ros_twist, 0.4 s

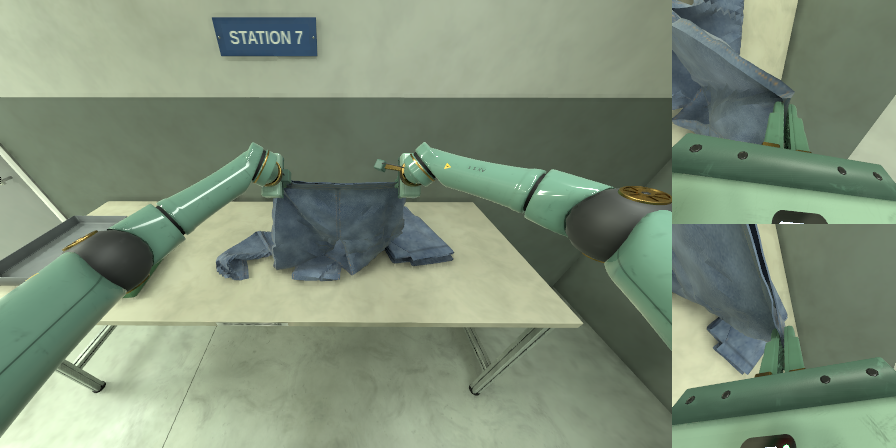R 743 -193 1191, 79 -1 -61, 61 0 79, 4. L 746 166 1190, 79 -2 -61, 61 -1 79, 4. Base. Head 0 37. Camera 119 0 1508, 80 0 -60, 0 -100 0

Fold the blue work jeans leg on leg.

right_twist: {linear: {x: 0.000, y: -0.001, z: -0.087}, angular: {x: 0.00, y: 0.01, z: 0.00}}
right_gripper: {position: 0.000}
left_twist: {linear: {x: 0.001, y: -0.001, z: -0.089}, angular: {x: 0.00, y: 0.00, z: 0.00}}
left_gripper: {position: 0.000}
cmd_vel: {linear: {x: 0.000, y: 0.000}, angular: {z: 0.000}}
head: {pan: 0.00, tilt: 0.00}
